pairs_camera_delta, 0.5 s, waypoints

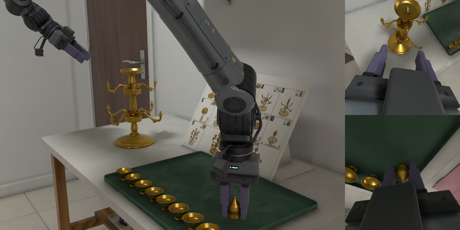R 133 203 835, 2 97 25, 96 5 -28, 27. L -311 -204 1380, 78 62 10, -7 25 -97, 60. Base. Camera 450, -2 -97 -25

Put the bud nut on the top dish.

R: position x=-27 y=-79 z=+10 rotation rx=-0.1 ry=+0.5 rz=+0.0 grip=-26 | L: position x=+0 y=-1 z=+0 | base forward=+0 left=+0 turn_left=+0.0
